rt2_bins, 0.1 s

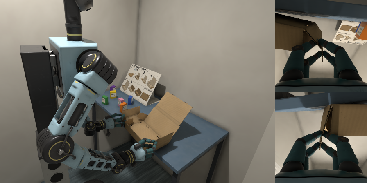R 337 -256 878, 100 6 0, -6 99 9, 0, tips 19 -3 129, 19 8 131, -19 3 130, -19 -9 131. L 319 42 877, 100 5 1, -5 99 -9, 0, tips 20 0 129, 19 -14 132, -19 -3 129, -19 9 131. Base. Camera -121 -760 1457, 51 76 -39, 84 -54 6

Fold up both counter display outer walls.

0 128 126 124 122 128 128 255 128 128 128 128 128 128 128 128 128 128 128 128 127 130 124 135 129 128 255 128 128 128 128 128 128 128 128 128 128 128 128 128 128 128
